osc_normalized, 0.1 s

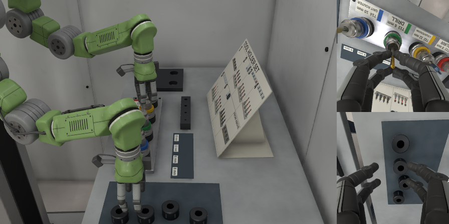R 431 -357 117, 0 0 -100, 6 100 0, 52, tips 18 -34 147, 18 34 147, -18 34 147, -18 -34 147. L 452 35 175, 0 0 -100, -31 95 0, 1, tips 18 8 147, 18 -9 146, -18 -6 146, -18 5 146. Base. Camera 532 -1003 812, 0 83 -55, 100 -1 -3

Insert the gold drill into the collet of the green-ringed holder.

[0.000, 0.000, 0.000, 0.000, 0.000, 0.000, 0.18, 0.000, 0.000, 0.000, 0.000, 0.000, 0.000, 0.000, 0.000, 0.000, 0.000, 0.000, 0.000, 0.001, -0.002, -0.047, 0.000, 0.000, 0.000, 1.00, 0.000, 0.004, 0.009, 0.000, -0.012, 0.009, 0.000, -0.009, 0.006, 0.000, 0.009, 0.006, 0.000, 0.000, 0.000]
